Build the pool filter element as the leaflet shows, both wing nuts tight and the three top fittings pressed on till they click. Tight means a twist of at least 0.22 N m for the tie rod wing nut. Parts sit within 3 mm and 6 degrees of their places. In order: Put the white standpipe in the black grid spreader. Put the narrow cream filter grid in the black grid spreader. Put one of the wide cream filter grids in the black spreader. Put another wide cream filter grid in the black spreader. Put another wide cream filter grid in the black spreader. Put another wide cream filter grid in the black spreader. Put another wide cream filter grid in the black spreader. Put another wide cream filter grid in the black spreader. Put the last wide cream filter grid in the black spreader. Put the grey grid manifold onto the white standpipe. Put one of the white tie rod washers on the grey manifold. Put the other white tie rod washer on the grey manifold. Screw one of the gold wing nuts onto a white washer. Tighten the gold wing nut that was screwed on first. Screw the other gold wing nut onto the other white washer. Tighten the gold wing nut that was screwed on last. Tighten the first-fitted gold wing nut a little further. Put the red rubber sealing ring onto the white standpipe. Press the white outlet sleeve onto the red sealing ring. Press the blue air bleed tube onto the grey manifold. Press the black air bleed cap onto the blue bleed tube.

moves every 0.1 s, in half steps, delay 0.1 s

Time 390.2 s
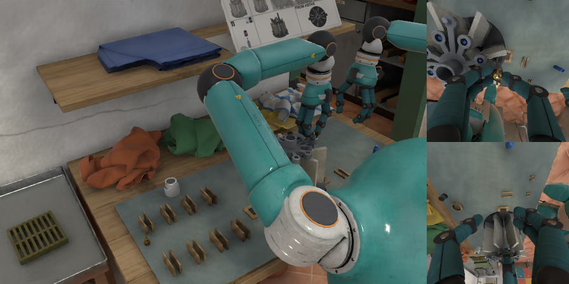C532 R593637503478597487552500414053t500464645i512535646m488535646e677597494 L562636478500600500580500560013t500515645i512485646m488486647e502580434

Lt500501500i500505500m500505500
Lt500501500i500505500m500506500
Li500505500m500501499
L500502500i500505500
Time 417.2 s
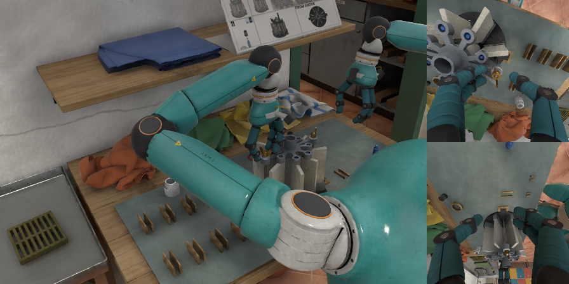C532 R593637503478597487552500414053t500464645i512535646m488535646e677598494 L527636457500600500430500429040t500529646i512472647m488472647e469596414

L500500502500472500500
L500500500500464500500
L500500500500446500500e501484494
L500500498500428500500e500480492
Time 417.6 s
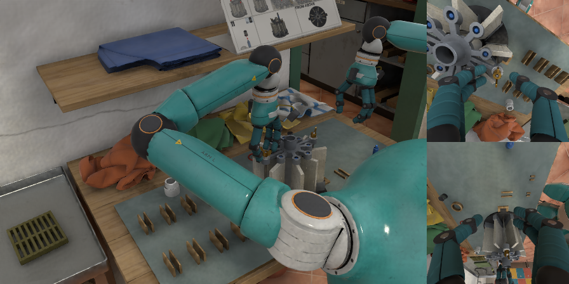C532 R593637503478597486552500414053t500464645i512535646m488535646e677598494 L527636458500600500455500411040t500529646i512472647m488472647e470595413

L500498498500412500500e500480492
L500500500500402500500e503480493
L500502500500396500500e503480493
L502500500500396500500e500482492
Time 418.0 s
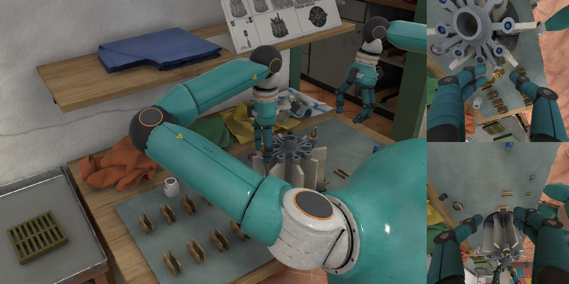C532 R593638503478597486552500414053t500464645i512535646m488535646e677597494 L527636457500600500514500401040t500529646i512472647m488472647e470591412

L502496500502396500500e502476489
L502502498500396500500e503482493
L502498500500394500500e505480493
L502500500500396500500e505480493
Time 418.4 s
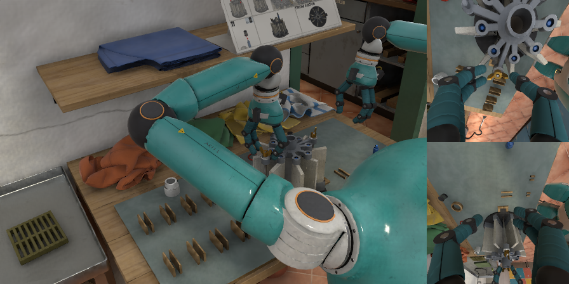C532 R593637503478597487552500414053t500464645i512535646m488535646e677598494 L528635457500600500585500448040t500529646i512472647m488472647e471586410

L500500500500394500500e505480493
L500498502502396500500e504476491
L500502502500396500500e505480493
L502500500500396500500e507480494
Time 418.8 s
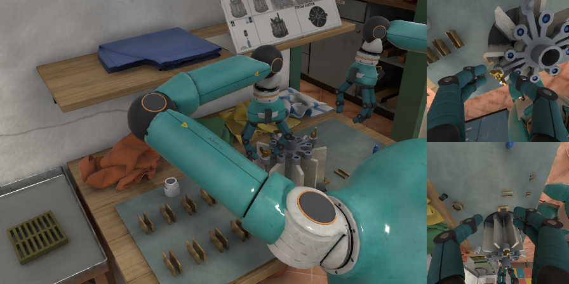C532 R593637503478597487552500414053t500464645i512535646m488535646e677597494 L528636457500600500599500513040t500529646i512472647m488472647e471582409

L500500500500394500500e507480492
L500498502500396500500e507478492
L500500502500396500500e507480494
L500500502500396500500e508478492
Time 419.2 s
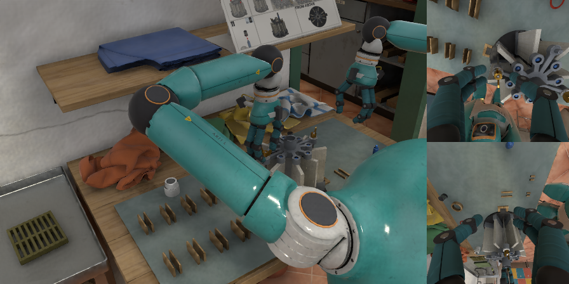C532 R593637503478597487552500414053t500464645i512535646m488535646e677597494 L528635458500600500553500585040t500529646i512472647m488472647e473577407

L500500500500394500500
L498498500500394500500
L498498500500396502500
L500500500500396500500e510476492
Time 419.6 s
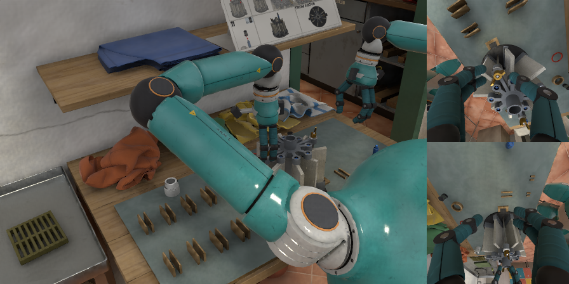C532 R593637503478597487552500414053t500464645i512535646m488535646e677598494 L528635458500600500486500599040t500529646i512472647m488472647e474574406

L500500502502396500500e512474491
L498500502500396500500e512476491
L498502500500396500500e513478493
L498500500500396500500e512478491
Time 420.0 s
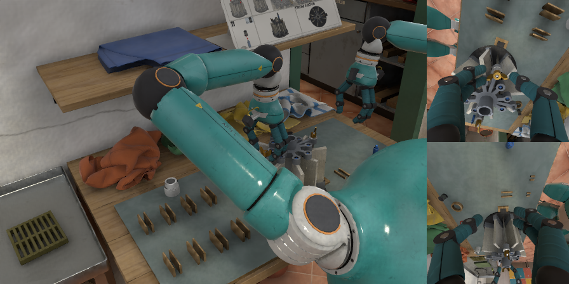C532 R593637503478597486552500414053t500464645i512535646m488535646e677598494 L528636458500600500420500560040t500529646i512472647m488472647e477568404

L500498498500398500500e512476491
L500500498500396500500e514476491
L500500500500406500500
L500502500500420500500
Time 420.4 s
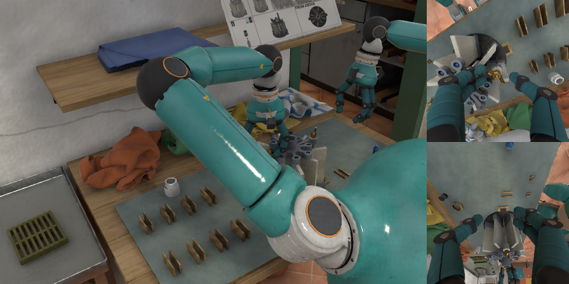C532 R593637503478597487552500414053t500464645i512535646m488535646e677597494 L527636458500600500401500489040t500529646i512472647m488472647e480563402

L498500500500438500500
L500500498500456500500
L500498500500478500500
L500500500500494500500
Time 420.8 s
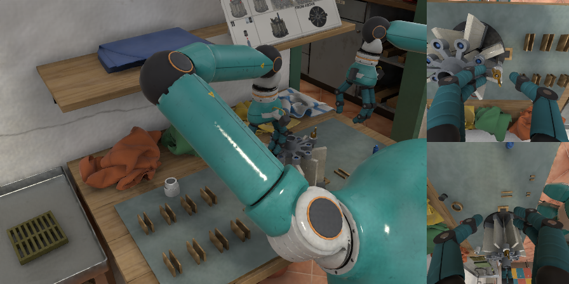C532 R593637503478597487552500414053t500464645i512535646m488535646e677598494 L527635458500600500414500449040t500529646i512472647m488472647e482560401

hold
hold
Lt500496500i500504500m500505500
Lt500495500i500505500
Lt500495500i500505500m500506500
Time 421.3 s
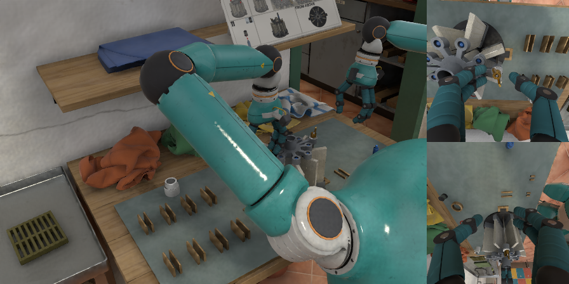C532 R593637503478597487552500414053t500464645i512535646m488535646e677598494 L527636458500600500414500449036t500527645i512474647m488474647e482560401

Lt500495500i500505500m500506500
Lt500495500i500505500m500506500
Lt500495500i500505500m500506500
Lt500495500i500505500m500506500
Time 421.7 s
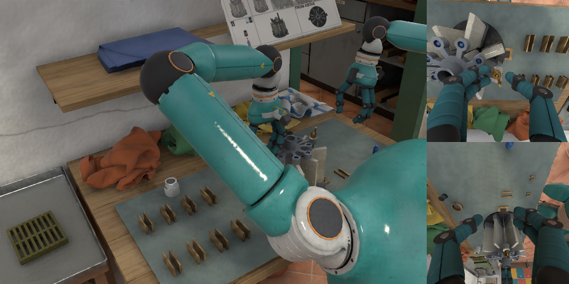C532 R593637503478597487552500414053t500464645i512535646m488535646e677598494 L527636458500600500414500449022t500520645i512481647m488482647e482560401

Lt500495500i500505500m500506500
Lt500495500i500505500m500506500
Lt500495500i500505500m500506500
Lt500495500i500501500m500506500
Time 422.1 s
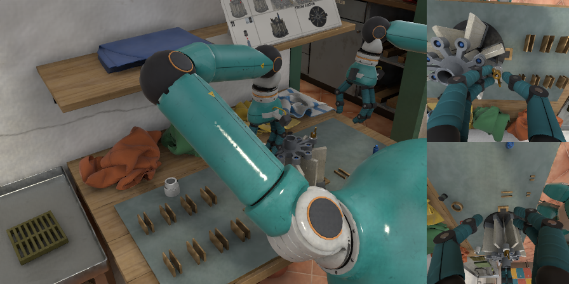C532 R593637503478597487552500414053t500464645i512535646m488535646e677598494 L527636458500600500414500449012t500515645i512485647m488488647e482560401

Lt500495500m500506500
Lt500499499i500502499m500501499
Lt500496498i500507498m500503498
Lt500492496i500510497m500506497
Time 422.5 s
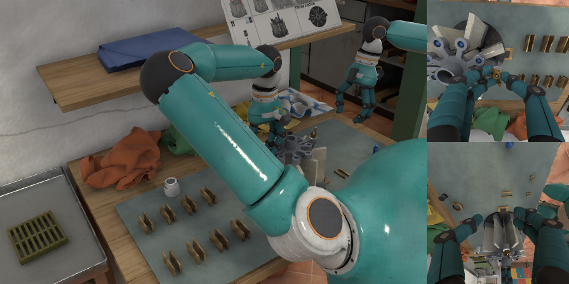C532 R593637503478597487552500414053t500464645i512535646m488535646e677598494 L527635458500600500414500449007t500513646i512485647m488492647e482560401

Lt500493497i500508497m500505498
Lt500493497
Lt500493497m500502499
Li500507498
L500500500500502500500
L500500500500514500500
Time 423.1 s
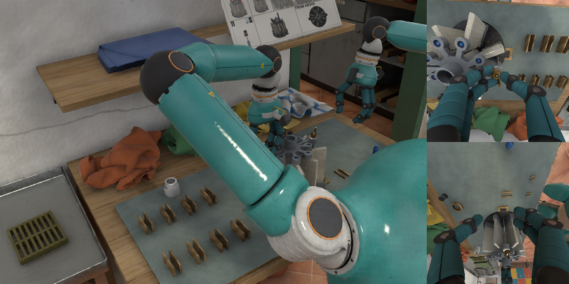C532 R593637503478597487552500414053t500464645i512535646m488535646e677598494 L527636458500600500414500449004t500512645i512487647m488494646e482560401

L502500500500530500500
L502500500500550500500
L502500500500568500500
L502500500500584500500t500492497i500508497m500503499e491514506
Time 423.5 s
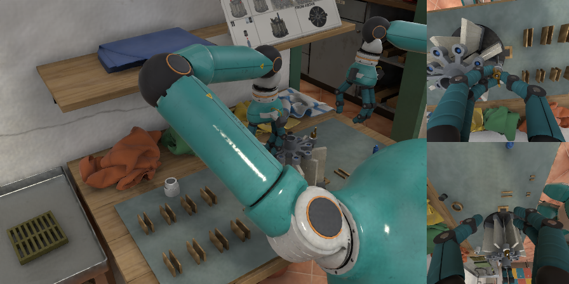C532 R593637503478597487552500414053t500464645i512535646m488535646e677598494 L527636458500600500405500469004t500512645i512487647m488494646e481562402

L502500500500594500500t500491497i500509497
L502500500500598500500t500490495i500510496m500504498
L502500498500600500500
L502500498500600500500
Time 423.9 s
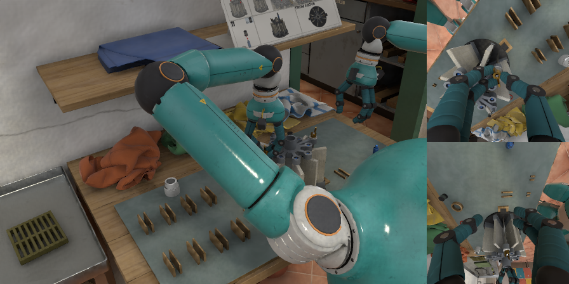C532 R593637503478597487552500414053t500464645i512535646m488535646e677598494 L528636458500600500406500535004t500512645i512487647m488494646e478566403

L500500498500600500500t500490496m500504499e492518508
L500500498500600500500e493516506
L500500498500598502500
L500500498500600502500
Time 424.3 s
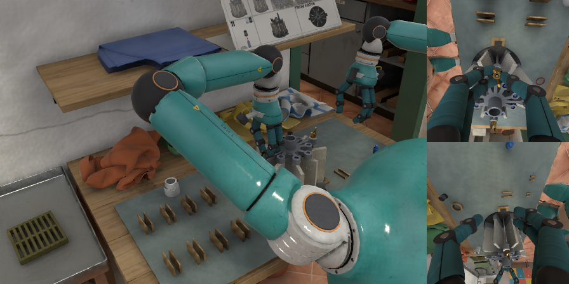C532 R593637503478597486552500414053t500464645i512535646m488535646e677598494 L528636458500600500464500593004t500512645i512487647m488494646e475572405

L498500498500600500500
L498500498500600500500e491518506
L498500498500598500500e493516506
L496500499500598500500e493518506
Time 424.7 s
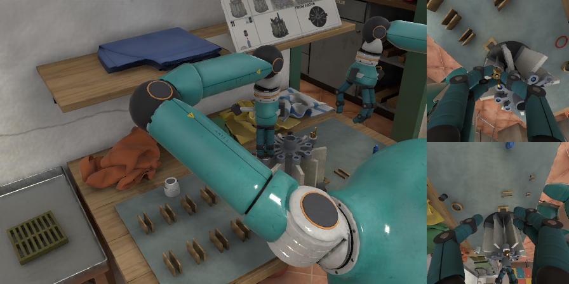C532 R593637503478597487552500414053t500464645i512535646m488535646e677597494 L529636458500600500536500593004t500512645i512487647m488494646e473576407

L496500499500600500500e493520506
L496500499500600502500e493520508
L496500501500600502500e495520507
L496500501500600500500e495520505
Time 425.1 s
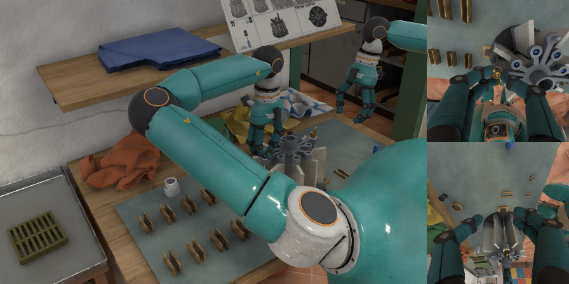C532 R593637503478597487552500414053t500464645i512535646m488535646e677597494 L528636457500600500590500544004t500512645i512488646m488495646e472581408

L496500501500600500500e493520506
L497500503500600500500e495518507
L497500503500598500500e495518507
L498500502500600500500e495522507
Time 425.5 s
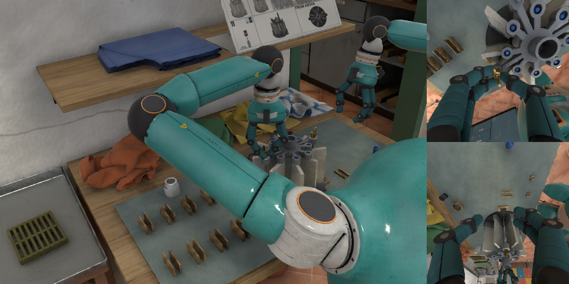C532 R593637503478597487552500414053t500464645i512535646m488535646e677597494 L528636457500600500596500471004t500512645i512488646m488495646e471585410

L498500502500600500500e498520509
L498500502500600500500e497518507
L498500502500600500500
L500502502500600500500
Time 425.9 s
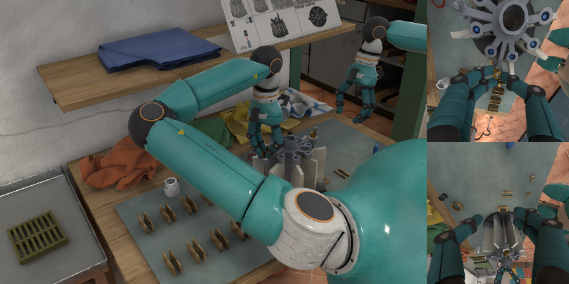C532 R593637503478597487552500414053t500464645i512535646m488535646e677598494 L528636457500600500559500419004t500512645i512488646m488495646e470588411

L500502502500600500500
L500500502500600500500e500518508
L500502502500598500500e499516506
L500500502500590500500e499514506
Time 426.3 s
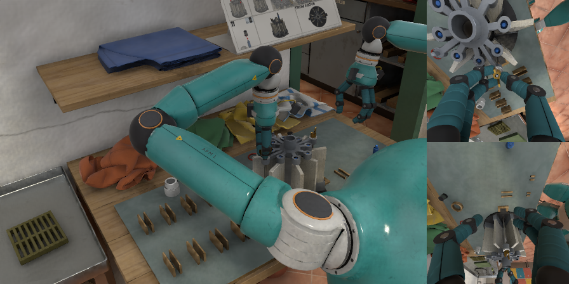C532 R593637503478597487552500414053t500464645i512535646m488535646e677598494 L527636457499600500480500402004t500512645i512488646m488495646e470594413

L502500502500578500500e502514508
L502502502500558500500e501510506
L502502502498542500500
L502500500498522500500
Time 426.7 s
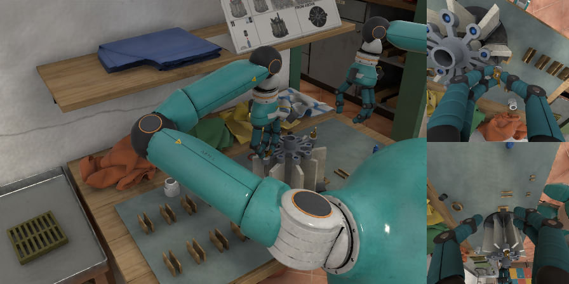C532 R593637503478597486552500414053t500464645i512535646m488535646e677597494 L527636458499600500434500425003t500512645i512488646m488495646e470596414

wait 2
L502500500500500500500t500492496i500506498m500502499
Lt500497499i500502500m500501500
Lt500501500i500499500m500499500
Lt500502500i500498500m500498500
Lt500503500i500497500m500496500
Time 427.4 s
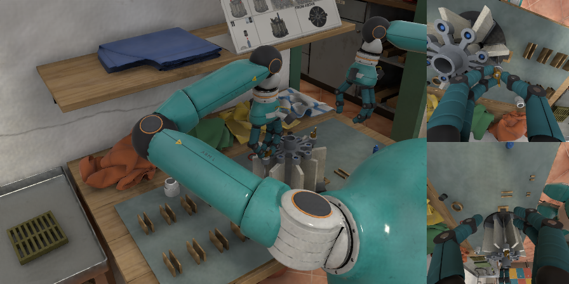C532 R593637503478597487552500414053t500464645i512535646m488535646e677597494 L527636458499600500429500430007t500514645i512487647m488493646e470596414

Lt500504500i500496500m500495500
Lt500512500i500488500m500482500
Lt500514500i500487500m500480500
Lt500510500i500490500m500485500
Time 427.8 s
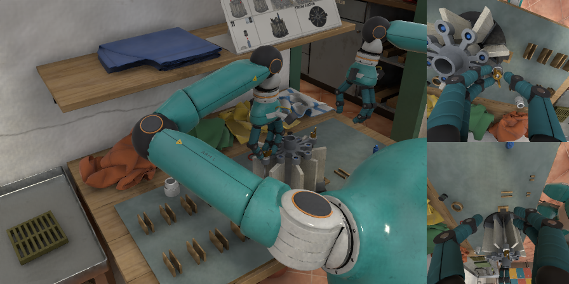C532 R593637503478597487552500414053t500464645i512535646m488535646e677597494 L528636458499600500429499430023t500521646i512479647m488483646e470596414

Lt500505500
hold
hold
hold
L500500500500490500500
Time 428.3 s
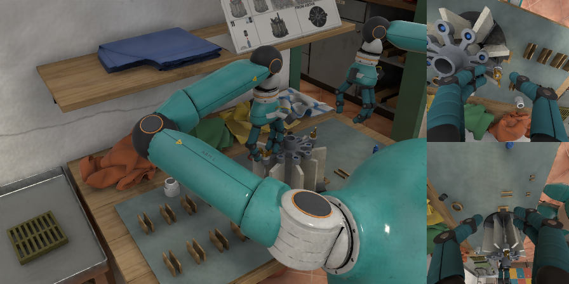C532 R593637503478597487552500414053t500464645i512535646m488535646e677597494 L527636458499600500429499429040t500529646i512472647m488472646e470596414

L500500500500480500500
L500500500500472500500
L500500500500464500500
L500500500500446500500
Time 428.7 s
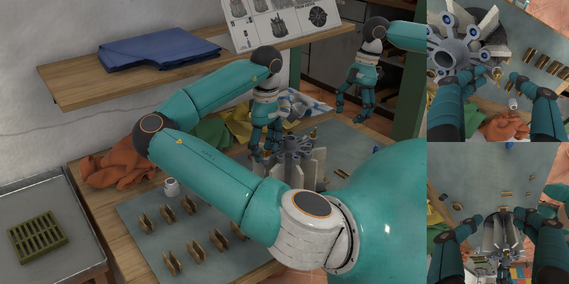C532 R593637503478597487552500414053t500464645i512535646m488535646e677597494 L527636458499600500442499419040t500529646i512472647m488472646e470596414

L500500498500428500500e498484490
L500500498502412500500e499476488
L500500500502402500500
L500498500500396500500
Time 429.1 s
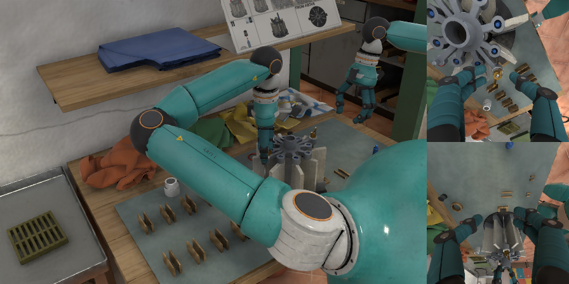C532 R593637503478597487552500414053t500464645i512535646m488535646e676598494 L527636457499600500494500400040t500529646i512472647m488472646e470593413

L500502498500396498500
L502498500502396500500e502476489
L502500500500396500500e504474491
L502500500500394500500e505478493
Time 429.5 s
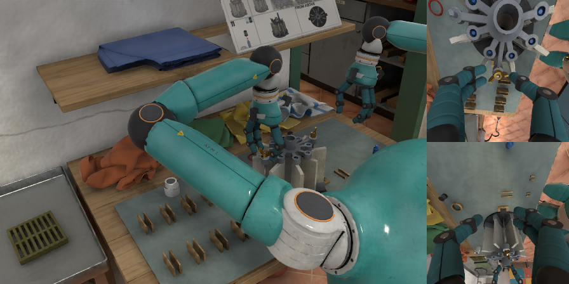C532 R593637503478597487552500414053t500464645i512535646m488535646e677598494 L528636457500600500573500432040t500529646i512472647m488472646e470587411

L502500500500394500500e503482493
L502498500500394500500e505480493
L500500500500396500500e505478493
L500502502500396500500e505480493
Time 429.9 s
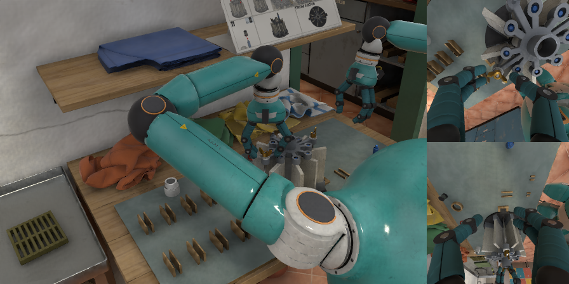C532 R593637503478597486552500414053t500464645i512535646m488535646e677598494 L528636457500600500600500494040t500529646i512472647m488472646e471584410

L502498502502396500500e507478492
L500502500500396500500e507482494
L500498502500396500500e507478492
L500500502500396500500e509478494
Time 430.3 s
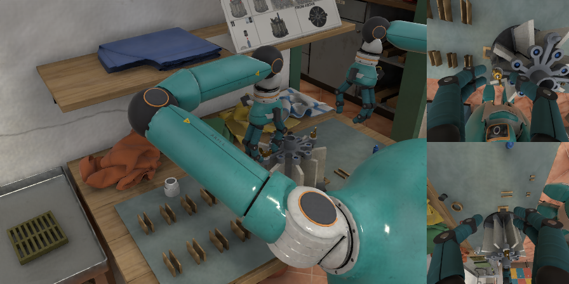C532 R593637503478597487552500414053t500464645i512535646m488535646e677597494 L528636458500600500569500573040t500529646i512472647m488472646e473578408

L500500502500394500500e508478492
L500500500500394500500
L498500500500396500500
L498500500500396500500
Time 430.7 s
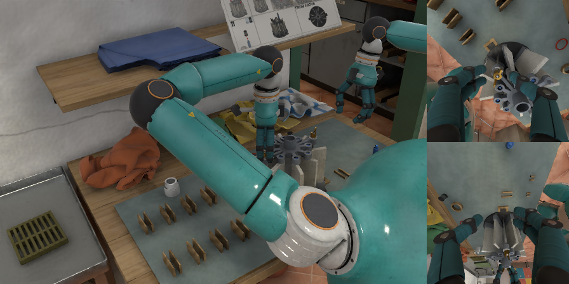C532 R593637503478597487552500414053t500464645i512535646m488535646e677598494 L528636458500600500497500600040t500529646i512472647m488472646e474574406

L500498502500394500500e510474492
L500500502500396500500e512472491
L498500500500396502500
L498500500500396500500
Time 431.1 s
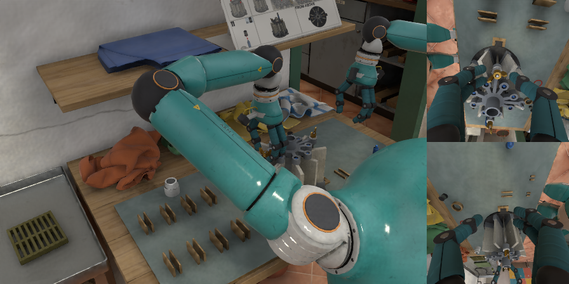C532 R593637503478597487552500414053t500464645i512535646m488535646e677597494 L528636458500600500427500569040t500529646i512472647m488472646e477569404

L500498500500394500500
L498500500500396500500e514474491
L498500498500398500500e516472488
L500500498500406500500
